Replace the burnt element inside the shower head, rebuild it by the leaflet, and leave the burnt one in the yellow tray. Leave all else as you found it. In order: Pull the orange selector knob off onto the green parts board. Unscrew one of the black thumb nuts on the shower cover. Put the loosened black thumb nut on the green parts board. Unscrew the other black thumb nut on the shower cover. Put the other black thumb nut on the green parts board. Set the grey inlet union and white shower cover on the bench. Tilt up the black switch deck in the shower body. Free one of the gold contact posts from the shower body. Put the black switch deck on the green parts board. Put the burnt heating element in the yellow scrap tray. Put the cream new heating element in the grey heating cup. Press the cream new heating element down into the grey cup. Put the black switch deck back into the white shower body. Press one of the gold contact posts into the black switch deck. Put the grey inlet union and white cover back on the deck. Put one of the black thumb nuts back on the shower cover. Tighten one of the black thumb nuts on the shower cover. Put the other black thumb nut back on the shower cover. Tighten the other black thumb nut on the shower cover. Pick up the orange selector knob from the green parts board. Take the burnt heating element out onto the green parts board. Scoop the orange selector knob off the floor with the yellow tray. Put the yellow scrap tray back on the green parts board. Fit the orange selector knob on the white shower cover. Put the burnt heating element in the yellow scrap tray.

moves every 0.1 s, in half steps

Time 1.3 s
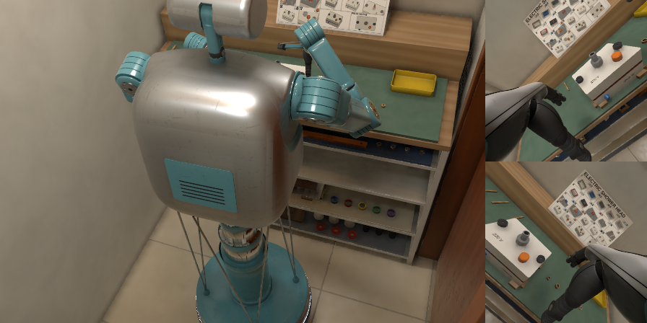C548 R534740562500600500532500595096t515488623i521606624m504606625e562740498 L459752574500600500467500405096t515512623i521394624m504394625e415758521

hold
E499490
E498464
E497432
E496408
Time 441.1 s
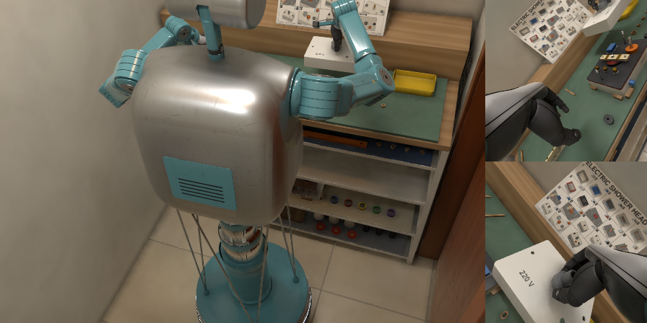C548 R561747599499600499515501599029t515523624i520568626m504566625e571719507 L447756602500600500437500422025t515481624i515426625m506456574e377732543

R567510511501500497500
R562512509
R545528506
R528548502
R518564500
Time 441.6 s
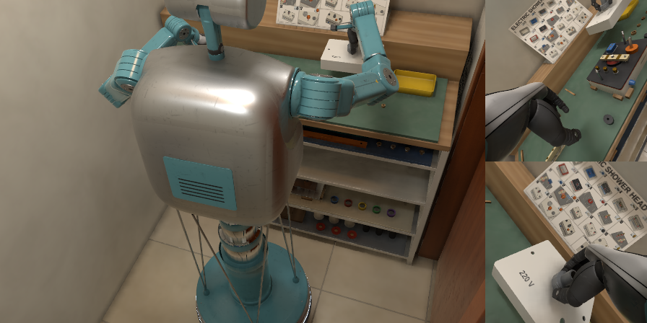C548 R574754601500600499515501599029t515523624i520568626m504566625e573718506 L447756602500600500437500422025t515481624i515426625m506456574e377732543

R516566501500500500500
R509566500
R503562501
R500554500
R500540500
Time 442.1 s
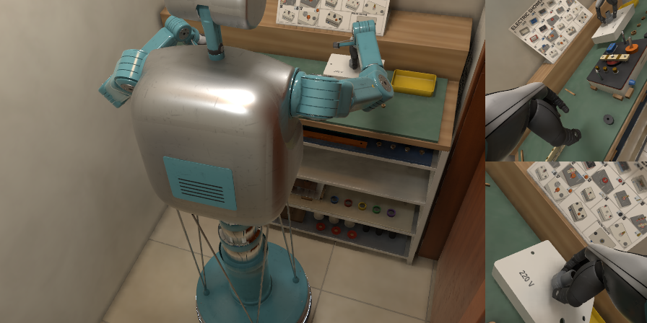C548 R576770602500600499515501599029t515523624i520568626m504566625e569723506 L447756602500600500437500422025t515481624i515426625m506456574e377732543

R500522500
hold
hold
hold
R500498500
hold
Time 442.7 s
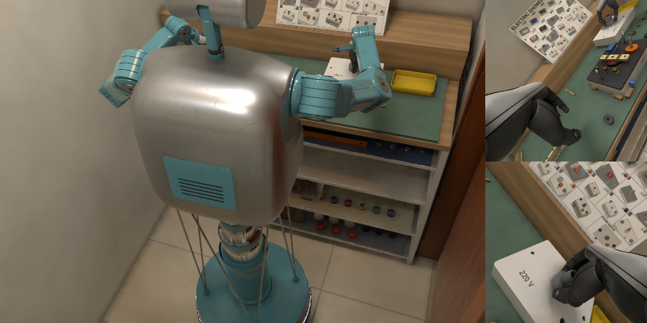C548 R576773602500600499515501599029t515523624i520568626m504566625e569724506 L447756602500600500437500422025t515481624i515426625m506456574e377732543

R500500500
R497502499
R497504499
R497504499
R500504500
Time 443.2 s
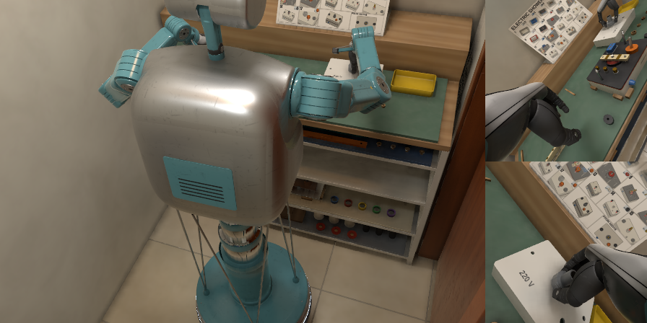C548 R576774602500600499515501599029t515523624i520568626m504566625e568724506 L447756602500600500437500422025t515481624i515426625m506456574e377732543

R498506501
R499506503
R499506503
R501504502
R500504500
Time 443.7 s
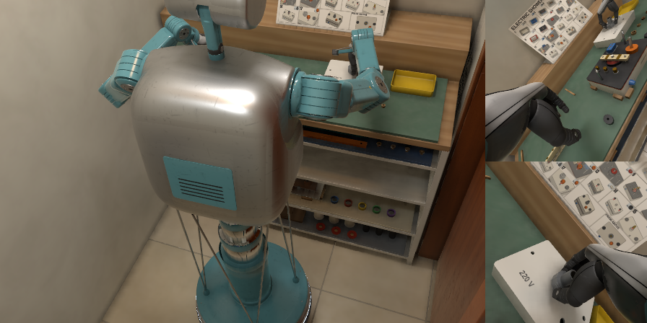C548 R576776602500600499515501599029t515523624i520568626m504566625e567724506 L447756602500600500437500422025t515481624i515426625m506456574e377732543

R499504498
R499506498
R499506498
R500504500
R500504500
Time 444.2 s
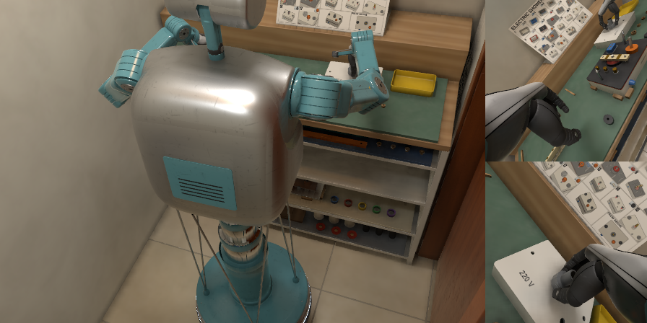C548 R576778602500600499515501599029t515523624i520568626m504566625e567725506 L447756602500600500437500422025t515481624i515426625m506456574e377732543

R501504502
R500506500
R500504500
R500506500
R500498500t502532488i500477492m501490496
R500498500
